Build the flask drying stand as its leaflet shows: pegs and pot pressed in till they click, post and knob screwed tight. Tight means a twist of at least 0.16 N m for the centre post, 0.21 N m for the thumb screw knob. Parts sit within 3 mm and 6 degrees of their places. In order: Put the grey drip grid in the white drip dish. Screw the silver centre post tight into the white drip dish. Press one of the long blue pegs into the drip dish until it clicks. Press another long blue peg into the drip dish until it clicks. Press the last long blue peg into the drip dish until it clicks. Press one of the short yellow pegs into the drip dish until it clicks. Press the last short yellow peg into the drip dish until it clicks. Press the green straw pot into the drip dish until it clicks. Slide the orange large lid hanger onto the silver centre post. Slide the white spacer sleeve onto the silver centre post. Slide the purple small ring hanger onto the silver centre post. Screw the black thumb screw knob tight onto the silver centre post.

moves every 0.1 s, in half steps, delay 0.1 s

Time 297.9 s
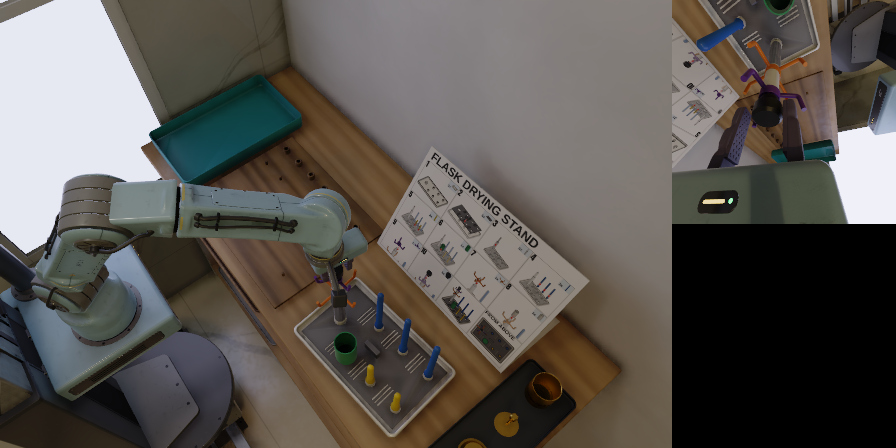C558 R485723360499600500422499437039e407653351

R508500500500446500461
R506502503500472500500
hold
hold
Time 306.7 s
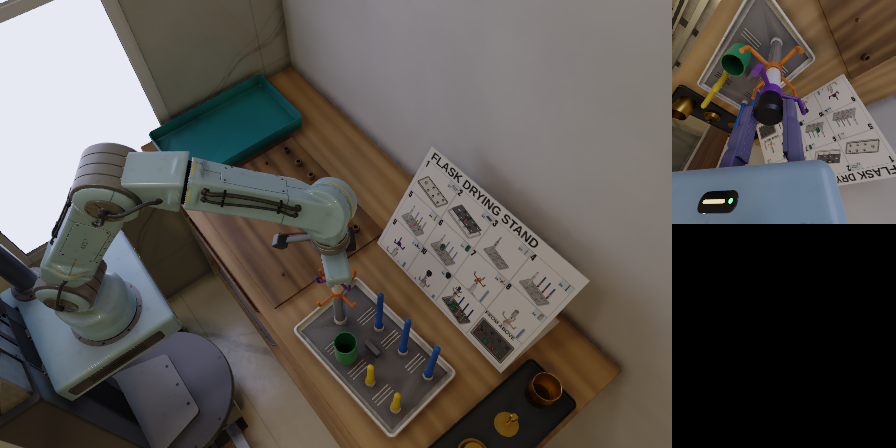C558 R488723367502600501500499600030e409652368

R514502494500606503500
R514502491499604501500
R512502489499606501500
R509502487500606503500
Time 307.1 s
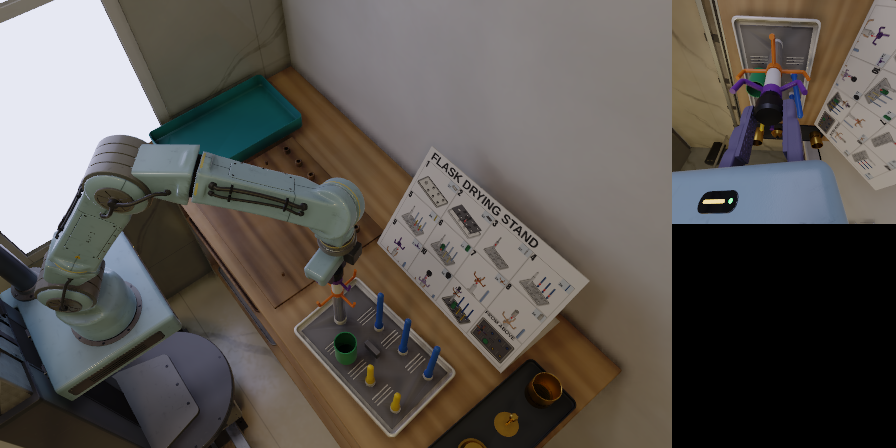C558 R491723366501600500563499578030e411653372

R506502487500602503500
R506502487500594503500
R504502487500586503500
R502502489499576501500
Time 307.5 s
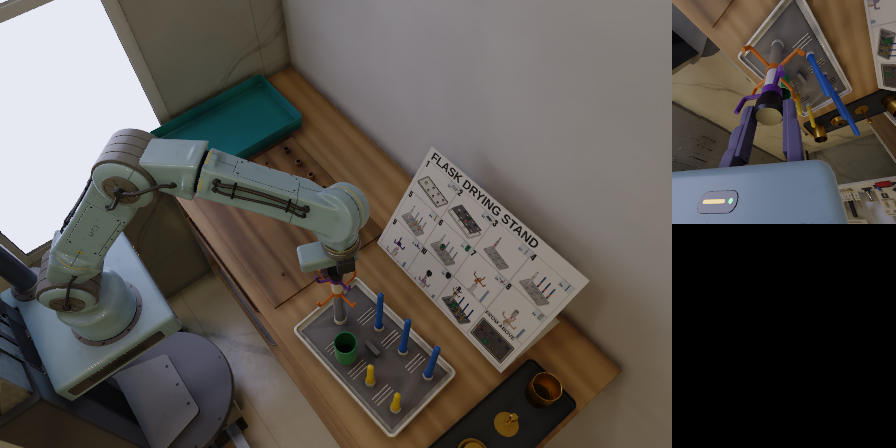C558 R492723364501600500599499515030e413655377

R501502490499566501500e505504507
R501502493500556503500
R501502493500544503500
R501502496500532500500
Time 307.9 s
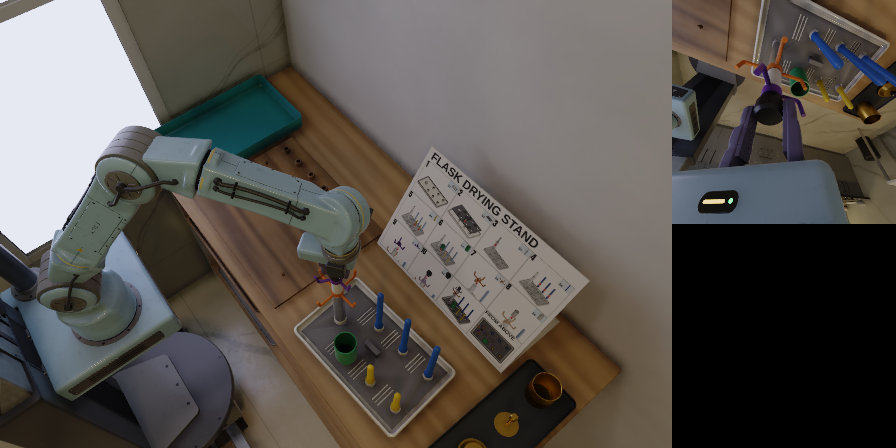C558 R492723362500600500595500469030e414656378

R503500500499522499500
hold
hold
R503500500500506500514
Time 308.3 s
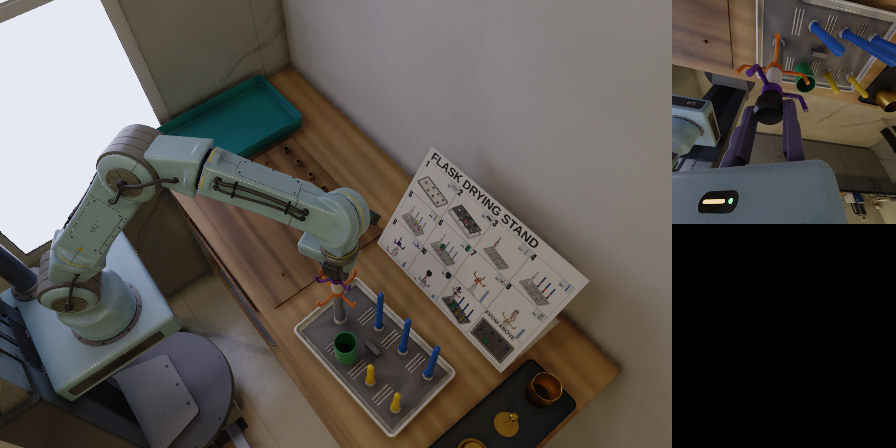C558 R491723362500600499590500456030e414656379

R503500500500506500509
hold
hold
R500500500
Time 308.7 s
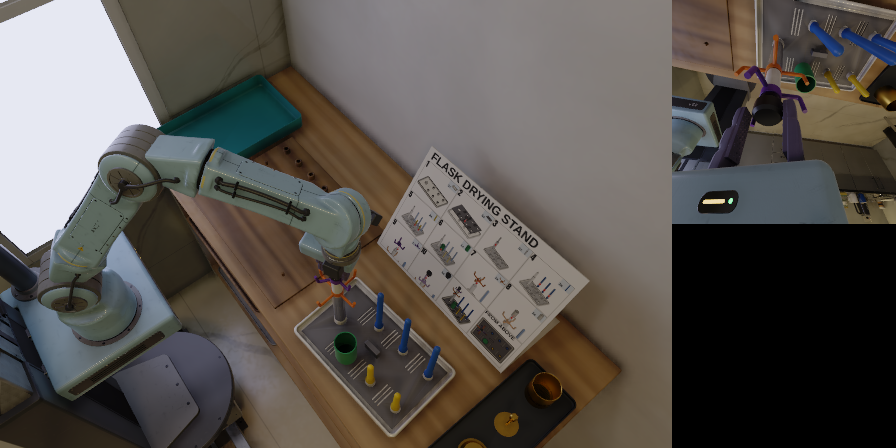C558 R492724362500600499589500454039e414656380

hold
hold
R501496499
R503488497
R503472497
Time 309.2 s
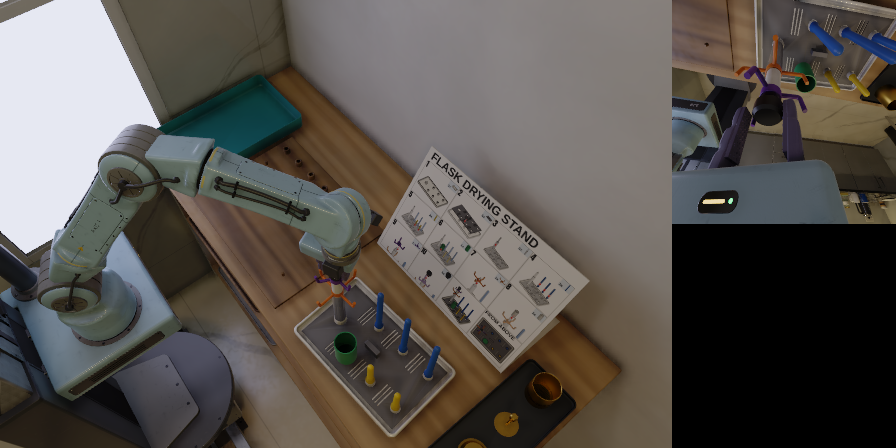C558 R492723361500600499588500453039e414656379

R501458499500500497533
R493452499501500490500
R486452501500500482500
R477454501499500475500
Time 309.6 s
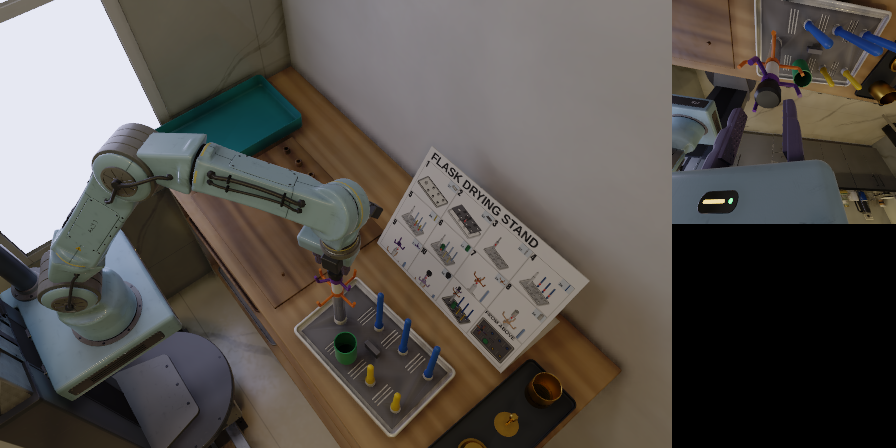C558 R492715361503600499588497453050e411654379

R473456503497500470500
R475460501497500473500
R480468501499500477500
R487478502499500486500
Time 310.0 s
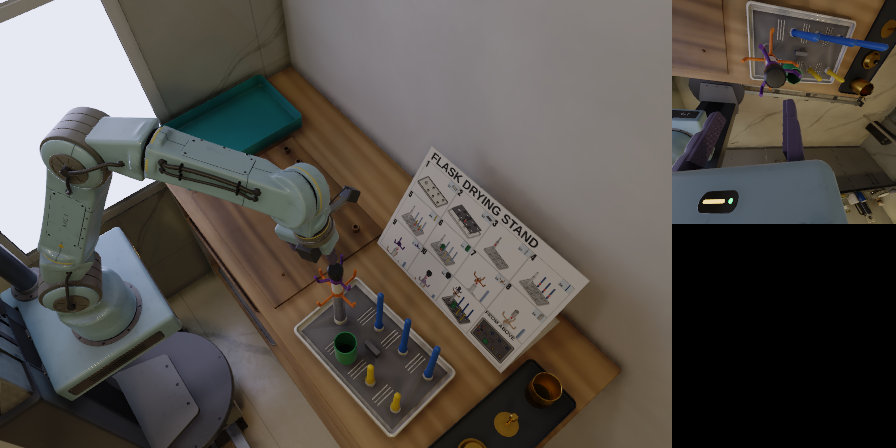C558 R486706361523597498586479454072e396644379

R490486502500500492500
R496494499
R499498499
hold
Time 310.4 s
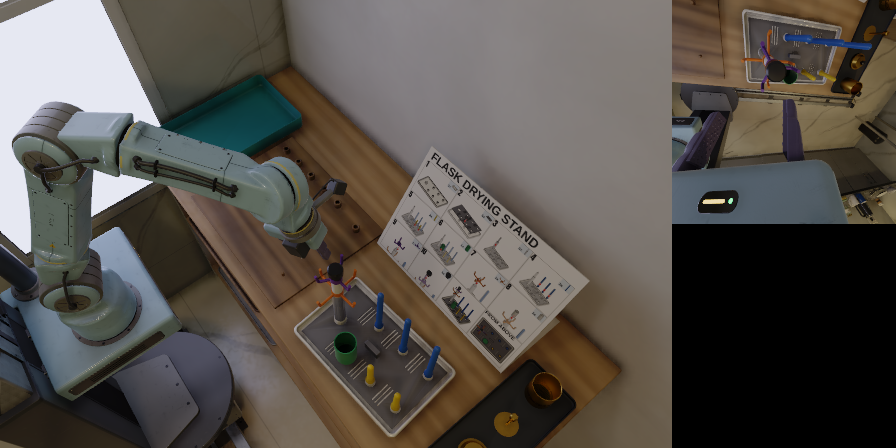C558 R484703361531595498584472454072e390641378

hold
hold
hold
hold
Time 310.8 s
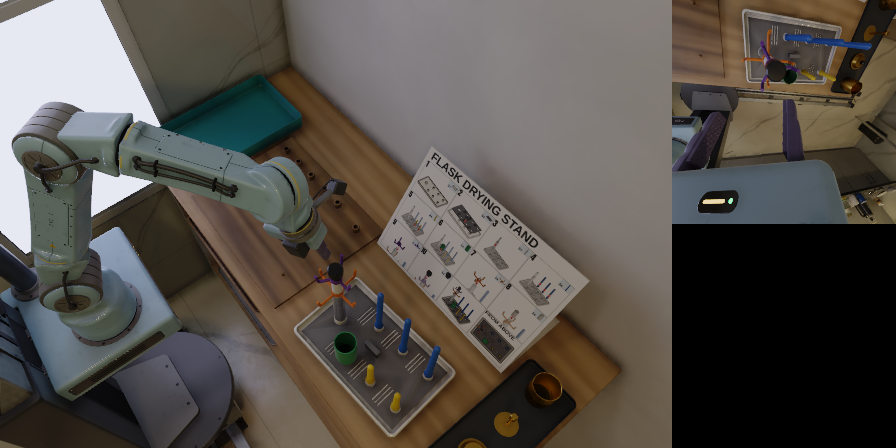C558 R484703361530595498584472454072e390641378

hold
hold
hold
hold
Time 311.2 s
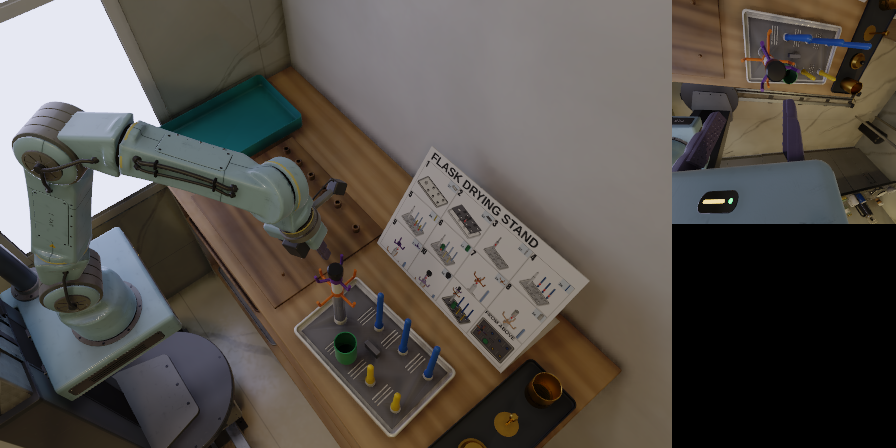C558 R484703361530595498584472454072e390641378

done
